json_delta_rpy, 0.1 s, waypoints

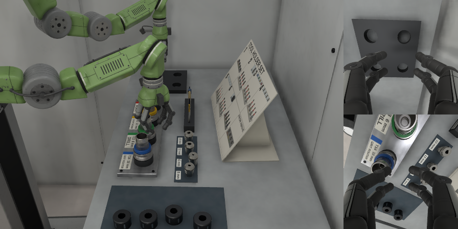R 475 -66 148, 0 0 -100, 88 48 0, 31, tips 18 -24 146, 18 23 146, -18 23 146, -18 -22 146. L 485 523 119, 0 0 -100, 6 100 0, 52, tips 18 34 147, 18 -34 147, -18 -34 146, -18 35 147. Base. Camera 532 -1003 812, 0 83 -55, 100 -1 -3

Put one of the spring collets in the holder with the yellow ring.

{"right": {"position": {"x": 30.4, "y": 13.2, "z": -8.8}, "rotation": {"roll": 0.1, "pitch": 0.1, "yaw": -1.4}, "grip": 0.19, "thumb": {"thumb_x": 0.0, "thumb_y": 1.9, "thumb_z": 0.5}, "index": {"index_x": 0.0, "index_y": -0.5, "index_z": 0.7}, "middle": {"middle_x": 0.0, "middle_y": -0.5, "middle_z": 0.7}, "ring": {"ring_x": 0.0, "ring_y": 0.0, "ring_z": 0.8}}, "left": {"position": {"x": 1.1, "y": -0.3, "z": -0.4}, "rotation": {"roll": 0.1, "pitch": -0.3, "yaw": -0.6}, "index": {"index_x": 0.0, "index_y": -0.6, "index_z": -1.3}, "middle": {"middle_x": 0.0, "middle_y": -0.5, "middle_z": -0.2}, "ring": {"ring_x": 0.0, "ring_y": -0.1, "ring_z": 0.1}}, "base": {"forward": 0.7, "left": -0.8, "turn_left": 0.0}}
